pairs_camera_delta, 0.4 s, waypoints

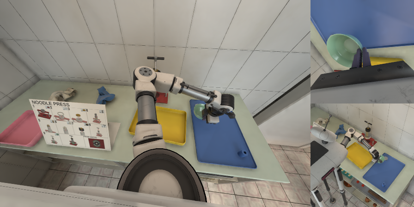R 310 92 653, 3 42 91, -10 90 -42, 5. Base. Camera 1473, 0 -64 -77

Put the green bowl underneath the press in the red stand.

position x=-133 y=-64 z=+64 rotation rx=+0.2 ry=-0.1 rz=+0.0 grip=-2 | base forward=+0 left=+0 turn_left=+0.0
